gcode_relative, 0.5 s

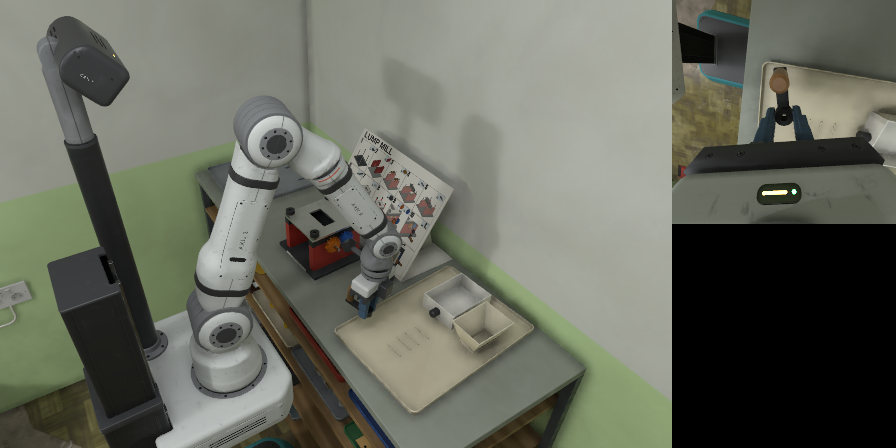R 400 -36 107, -7 8 -99, 95 32 -4, 24. Base. Camera -123 -750 1018, 42 68 -60, 85 -52 0

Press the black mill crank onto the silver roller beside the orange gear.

G91 G1 X-3.7 Y37.8 Z2.6 A0.4 B18.6 C-36.1 S0.0
